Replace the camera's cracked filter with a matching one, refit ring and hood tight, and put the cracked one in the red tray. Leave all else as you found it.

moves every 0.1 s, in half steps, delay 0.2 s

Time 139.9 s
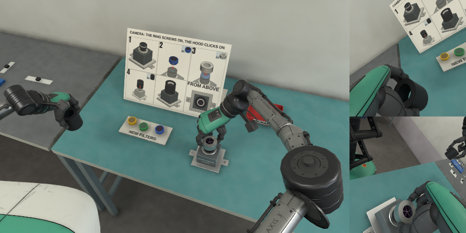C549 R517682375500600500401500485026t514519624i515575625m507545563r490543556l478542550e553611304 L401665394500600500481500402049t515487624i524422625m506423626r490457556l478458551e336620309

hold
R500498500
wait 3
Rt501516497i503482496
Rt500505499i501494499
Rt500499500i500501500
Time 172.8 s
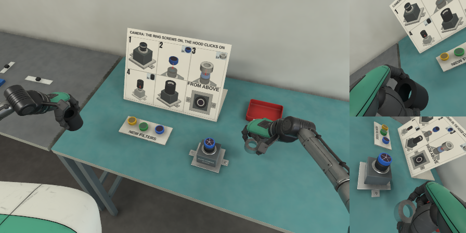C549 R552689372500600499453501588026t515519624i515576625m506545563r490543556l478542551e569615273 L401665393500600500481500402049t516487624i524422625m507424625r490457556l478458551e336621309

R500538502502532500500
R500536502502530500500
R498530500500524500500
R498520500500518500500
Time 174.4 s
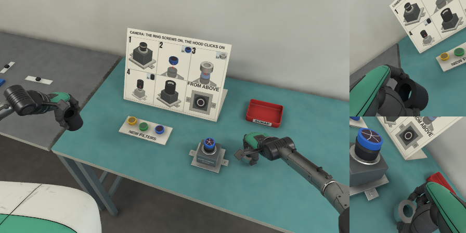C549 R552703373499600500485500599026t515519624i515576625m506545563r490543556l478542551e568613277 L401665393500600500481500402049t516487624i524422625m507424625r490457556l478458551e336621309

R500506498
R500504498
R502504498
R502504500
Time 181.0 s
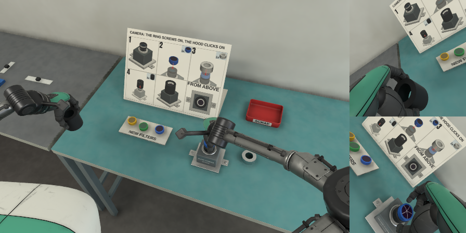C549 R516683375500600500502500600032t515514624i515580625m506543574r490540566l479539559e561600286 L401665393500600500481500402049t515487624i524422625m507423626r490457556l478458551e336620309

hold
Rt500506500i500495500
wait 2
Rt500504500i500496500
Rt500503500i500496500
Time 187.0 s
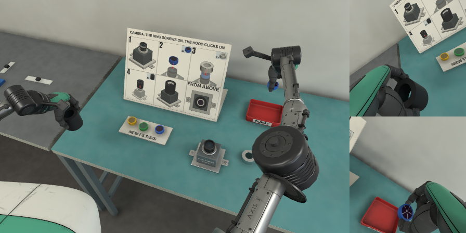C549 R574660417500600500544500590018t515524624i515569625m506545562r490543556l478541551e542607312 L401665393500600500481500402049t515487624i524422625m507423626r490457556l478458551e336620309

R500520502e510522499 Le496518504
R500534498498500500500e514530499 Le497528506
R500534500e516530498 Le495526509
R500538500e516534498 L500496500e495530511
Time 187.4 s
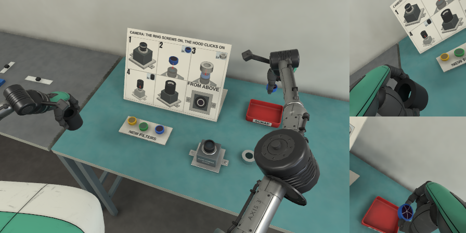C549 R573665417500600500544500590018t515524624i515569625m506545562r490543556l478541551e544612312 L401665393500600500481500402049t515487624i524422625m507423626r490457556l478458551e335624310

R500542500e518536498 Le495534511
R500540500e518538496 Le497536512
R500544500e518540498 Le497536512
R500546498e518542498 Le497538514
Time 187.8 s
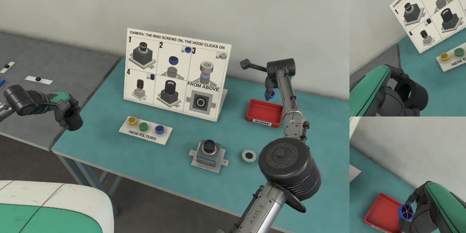C549 R573674417500600499544501590018t515524624i515569625m506545562r490543556l478541551e548619312 L401665394500600500481500402049t515487624i524422625m507423626r490457556l478458551e334631312

R500546500e518544498 Le498540516
R502542500e518544496 Le500542518
R500540500e516544498 Le500540518
R500536498e516540496 L500498498e502536518
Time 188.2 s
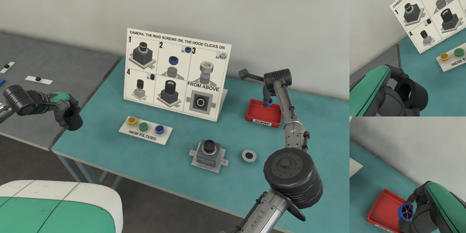C549 R573683417500600499544500590018t515524624i515569625m506545562r490543556l478541551e551628311 L401665393500600500481500402049t515487624i524422625m507423626r490457556l478458551e334639315

R500532498e514538499 Le502534516
R500526498e512532497 Le501528514
R500524498e510528499 L500500500e503524514
R500520498e508524497 L500504500e503522512
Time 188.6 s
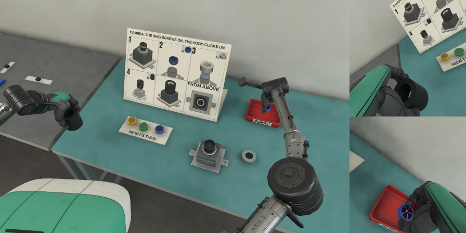C549 R574690417500600500544500590018t515524624i515569625m506545562r490543556l478541551e554634311 L401665393500600500481500402049t515487624i524422625m507423626r490457556l478458551e334645318

R500508500e506512497 Le501514508
hold
R500500498e502502498 Le498504502
Lt505458487
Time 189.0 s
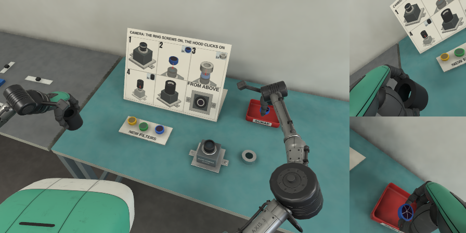C549 R574694417500600499544500590018t515524624i515569625m506545562r490543556l478541551e556639310 L401665393500600500481500402049t515487624i524422625m507423626r490457556l478458551e335649320

R500500498500500500500
R500500500
hold
hold
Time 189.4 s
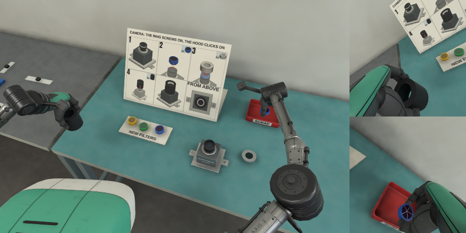C549 R574693417500600500544500590018t515524624i515569625m506545562r490543556l478541551e556639310 L401665393500600500481500402049t516487624i524422625m507423626r490457556l478458551e335649320

R502502502500504500500
R503504508500506500500
R507508511500512500500
R510510515500516500500
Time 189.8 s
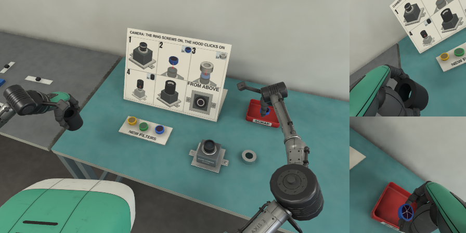C549 R574694417500600500546500589018t515524624i515569625m506545562r490543556l478541551e555639311 L401665393500600500481500402049t516487624i524422625m507424626r490457556l478458551e335649320

R512514519502522500500
R510518521502524500500
R508522517500522500500
R505526510500520500500t500512498
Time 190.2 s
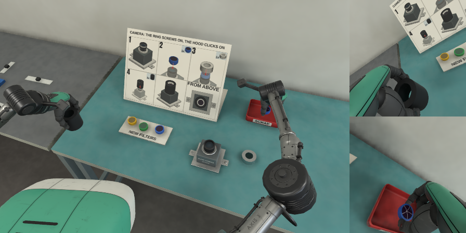C549 R576696420500600500556500583018t515524624i515569625m506545562r490543556l478541551e551640316 L401665393500600500481500402049t516487624i524422625m507424626r490457556l478458551e335649320

R502524504500518500500
R500518502502514498500
R498510500500508498500
hold
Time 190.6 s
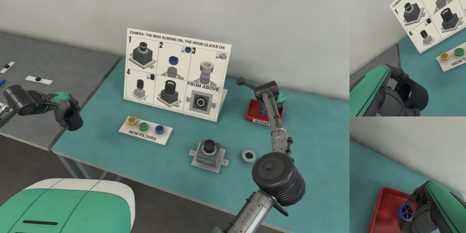C549 R577701422500600500567500574018t515524624i515569625m506545562r490543556l478541551e548641320 L401665393500600500481500402049t516487624i524422625m507424626r490457556l478458551e334649320

Lt503458487i497522495
hold
hold
R500500500
R500502500
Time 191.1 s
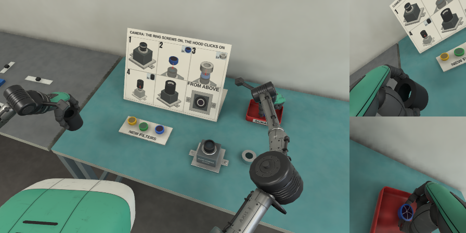C549 R577702422500600500569500573018t515524624i515569625m506545562r490543556l478541551e548641320 L401665393500600500481500402049t516487624i524422625m507423626r490457556l478458551e334649320

R500506500
R498506498
R498506498
R500506498
R500498500
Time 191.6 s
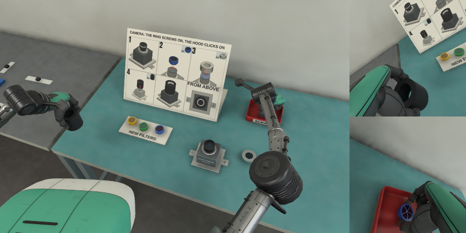C549 R576703422500600500569500573018t514524624i515569625m506545562r490543556l478541551e548641320 L401665393500600500481500402049t516487624i524422625m507423626r490457556l478458551e334649320

R500498500 Lt502458487
hold
hold
hold
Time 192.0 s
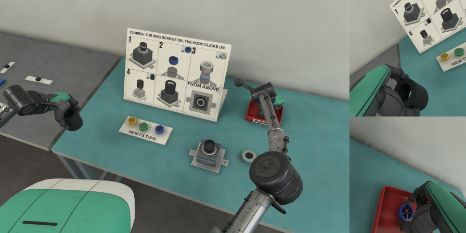C549 R576703422500600500569500573018t514524624i515569625m506545562r490543556l478541551e548641320 L401665393500600500481500402049t515487624i524422625m507423626r490457556l478458551e334649320

hold
R502500498t502510498i501491498
Rt500504499i500497499
Rt500499500i500501500
Ri500501500
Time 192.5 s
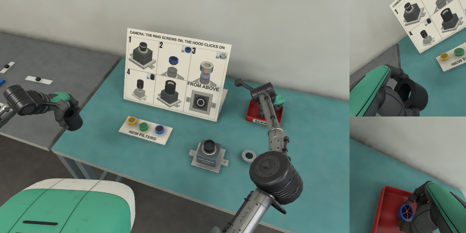C549 R576703422500600500569500573018t515524624i515569625m506545562r490543556l478541551e548641320 L401665393500600500481500402049t515487624i524422625m507423626r490457556l478458551e334649320

Rt499498500i500501500
Rt500498500i500502500
Rt500494500i500505500m500500501r500500501l500500501
Rt500495500m500499505r500499502
Rm500498507r500498506l501498505
Rm500498508r500499504l500499503
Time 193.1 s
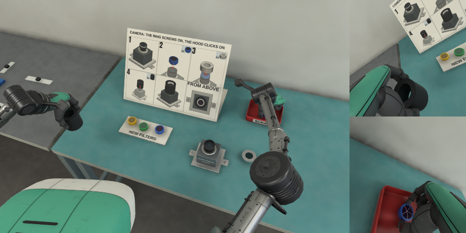C549 R577703422500600500569500573026t514519624i515574625m506545563r490543557l478541552e548641320 L401665393500600500481500402049t515487624i524422625m507423626r490457556l478458551e334649320

Rt501500500m500500506l501497504
Rm500500504r500500502l501498503
Rl501499503
Rm500500502r500500502
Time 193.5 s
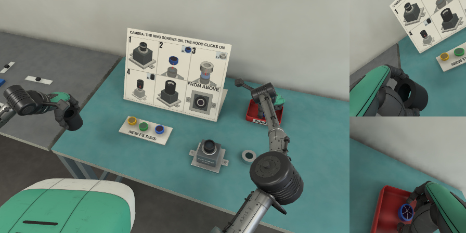C549 R577703422500600500569500573028t515517624i515576625m506543572r490541561l479539556e548641320 L401665393500600500481500402049t515487624i524422625m507423626r490457556l478458551e334649320

Rr500500502
Rr500500502l500501501
R500492500
R502478500r500499501
R502460498r500499501
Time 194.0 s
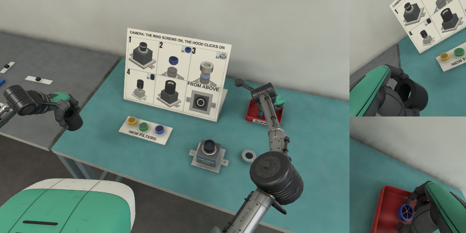C549 R577703422500600500569500573028t515517624i515576625m506543574r490541565l479539559e548641320 L401665393500600500481500402049t515487624i524422625m507423626r490457556l478458551e334649320

R502444498
R495432494500498502500
R483424488500494500500
R465430475500490500500
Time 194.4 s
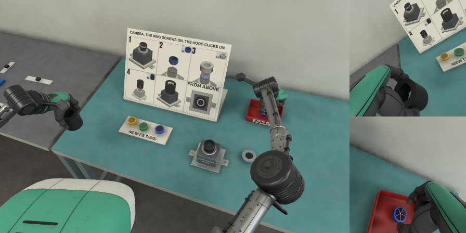C549 R577693422500600500568500573028t515517624i515576625m506543574r490540566l479539559e548638319 L401665393500600500481500402049t515487624i524422625m507423626r490457556l478458551e334649320

R446446463500486500500
R433464455500484500500
R427478451500482500500
R424484449498482502500
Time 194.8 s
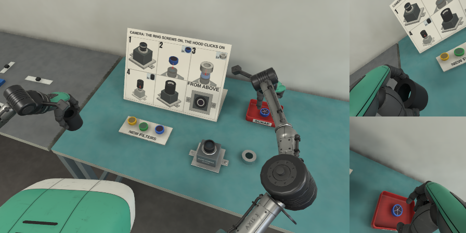C549 R567681416500600501562499579028t515517624i515576625m506543574r490540566l479539559e552631310 L401665393500600500481500402049t515487624i524422625m507423626r490457556l478458551e334649320

R425486451498482502500
R427486451498484500500
R425490453498484500500
R423492458498482502500
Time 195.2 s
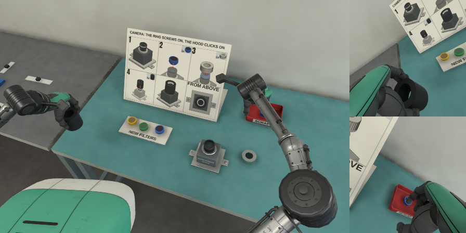C549 R552678406500600501552499585028t515517624i515576625m506543574r490540566l479539559e557628300 L401665393500600500481500402049t515487624i524422625m507423626r490457556l478458551e334649320

R418494466498482502500
R413498477498482502500
R408502489498484500500
R407506499498482500500
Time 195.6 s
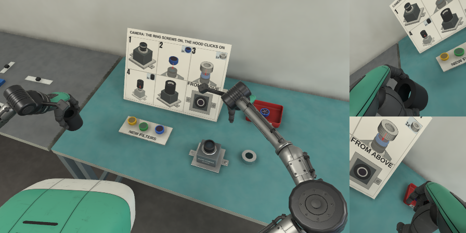C549 R536677399500600501541499591028t515517624i515576625m506543574r490540566l479539559e558627296 L401665393500600500481500402049t515487624i524422625m507423626r490457556l478458551e334649320

R410508509500482502500
R413510513500482502500
R413510513500484502500
R411510513500484500500
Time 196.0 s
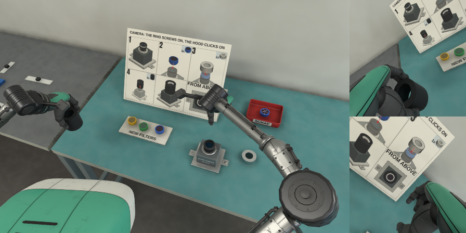C549 R518679400500600500530500595028t515517624i515576625m506543574r490540566l479539559e553623302 L401665393500600500481500402049t515487624i524422625m507423626r490457556l478458551e334649320

R413510511500484500500
R413512511500482500500e470500539
R413512511500482502500e478516542
R415512511500482502500e480528544
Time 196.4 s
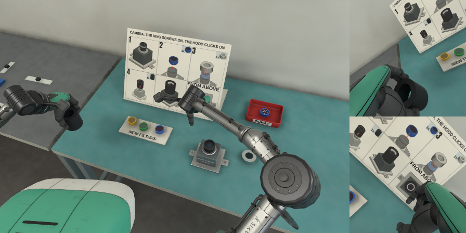C549 R500681403500600500519500598028t515517624i515576625m506543574r490540566l479539559e545621309 L401665393500600500481500402049t515487624i524422625m507423626r490457556l478458551e335649320

R415510511500484502500e478532544
R415512511500484502500e477536547
R414516509502486502500e472532545
R428532503502490500500e472532541
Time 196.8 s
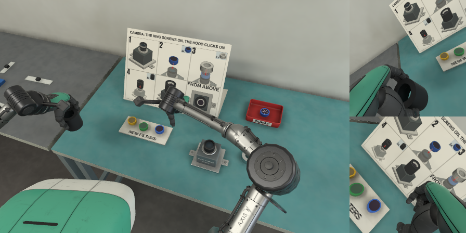C549 R483683405500600499507501600028t515517624i515576625m506543574r490540566l479539559e541627319 L401665394500600500481500402049t515487624i524422625m507423626r490457556l478458551e334649320

R454552501e487542531
R480558502
R496552500500500502500
R500532498
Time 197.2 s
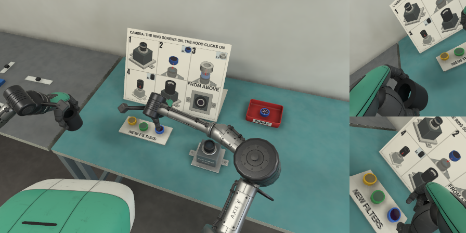C549 R472692406500600500503500600028t515517624i515576625m506543574r490540566l479539559e537634326 L401665393500600500481500402049t515487624i524422625m507423626r490457556l478458551e334649320

R500516496
hold
hold
hold
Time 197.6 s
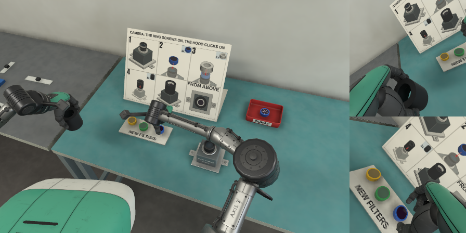C549 R472697406499600500503500600028t515517624i515576625m506543574r490540566l479539559e537635326 L401665393500600500481500402049t515487624i524422625m507423626r490457556l478458551e334649320

R500504500t500498500i500503500
R498510502
R496518502t500498500
R498522504500498498500
R498520504t500499500
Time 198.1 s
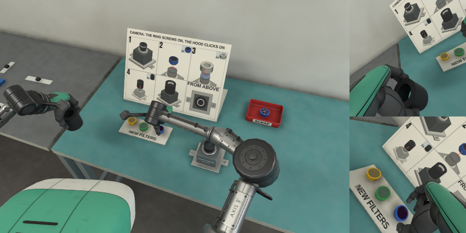C549 R472698406499600500503500600031t515515624i515579625m506543575r490540566l479539559e537636327 L401665393500600500481500402049t515487624i524422625m507423626r490457556l478458551e334649320

R500514504
R500508502
hold
hold
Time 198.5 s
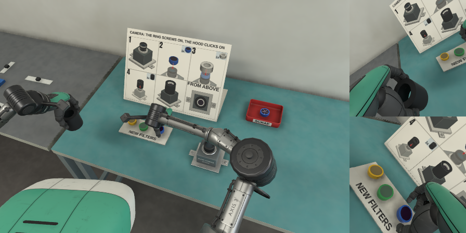C549 R472702407500600500502500600032t515515624i515579625m506543575r490540566l479539559e536637328 L401665393500600500481500402049t515487624i524422625m507423626r490457556l478458551e335649320

hold
hold
hold
R500496498
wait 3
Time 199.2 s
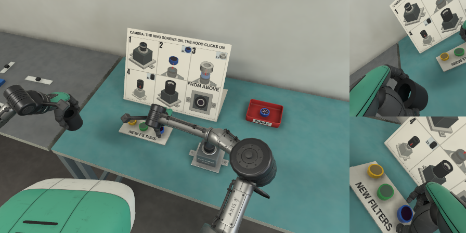C549 R472702407500600500502500600032t515515624i515579625m506543575r490540566l479539559e536637328 L401665393500600500481500402049t515487624i524422625m507423626r490457556l478458551e334649320

R502500498t500503500i500497500
R502502496t500505500i500495500
Rt500505500
Rt500504500i500495500
Rt500504500i500496500
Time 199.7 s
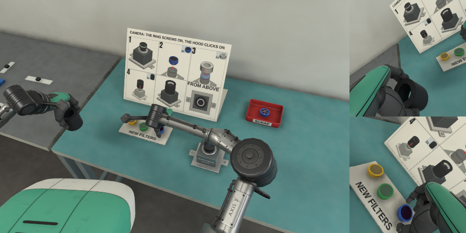C549 R472702407500600500502500600027t515518624i515576625m506543575r490540566l479539559e536637328 L401665393500600500481500402049t515487624i524422625m507423626r490457556l478458551e334649320

Rt500504500i500496500 Lt504458487i498522496
Rt500504500i500496500
Rt500504500i500496500 Lm499520493
Rt500501500i500499500
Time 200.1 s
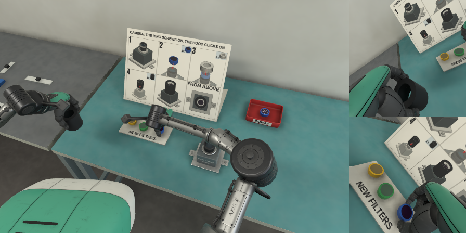C549 R472702407500600500502500600020t515522624i515571625m506543575r490540566l479539559e536637328 L401665393500600500481500402049t515487624i524422626m507423626r490457556l478458551e334649320

Rt500506499i500494499m500500499r500500499
Rt501511497i501489497m500500497r500500497l500500497
Rt501514496i502486496
Rm500500497r500500497l501500497
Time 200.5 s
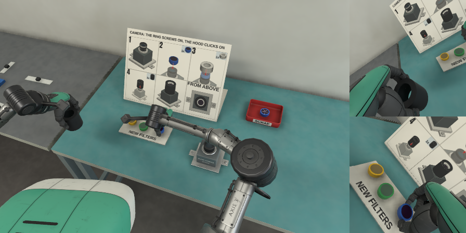C549 R472702407500600500502500600019t515523625i515570625m506543574r490540565l479539559e536637328 L401665393500600500481500402049t515487624i524422626m506423625r490457556l478458551e334649320

Rt501515497i502486497m500500497r500500497l501501498
Rm500500497l501501498
Rm500500497r500500497l500500498
Rm500500497l500500498
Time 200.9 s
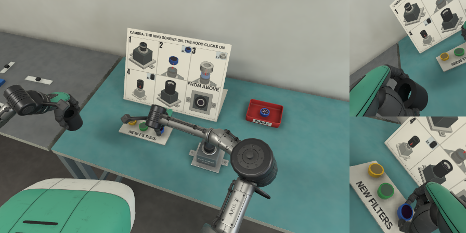C549 R472702407500600500502500600017t515524624i516569625m506543570r490540561l479540555e536637328 L401665393500600500481500402049t515487624i524422626m506423625r490457556l478458551e334649320

R500492500t501514497m500500497r500501497l500500498
R500482498
R500468498m500500497r500501498l500501498
R502454500
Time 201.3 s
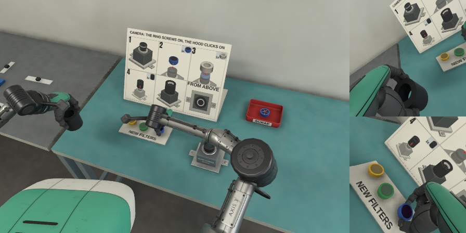C549 R472702407500600500502500600017t515524624i516570625m506544566r490541558l479540553e536636327 L401665393500600500481500402049t515487624i524422626m506423625r490457556l478458551e335649320

R502442502e501488494
R502434502m500501499r500501499l500501499
R506430497
R509424493
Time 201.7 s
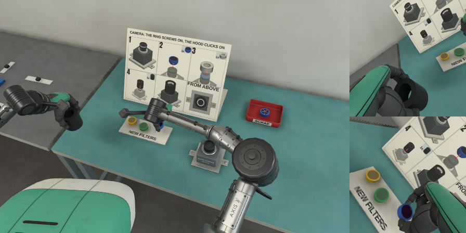C549 R472692407500600500502500600017t515524624i516570625m506544564r490541557l479541551e537634326 L401665393500600500481500402049t515487624i524422626m506423625r490457556l478458551e335649320

R520432484r499502499
R532444479
R545460471
R549470467
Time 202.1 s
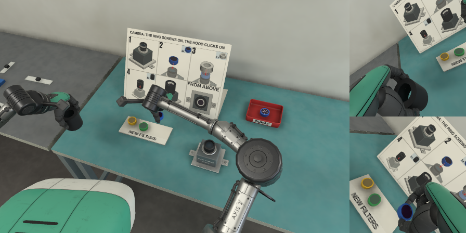C549 R475679405500600500502500600018t515524624i516570625m506544563r490543556l478542551e539629321 L401665393500600500481500402049t515487624i524422626m506423625r490457556l478458551e335649320

R552482460
R554492456e550516459
R558498456
R560498456
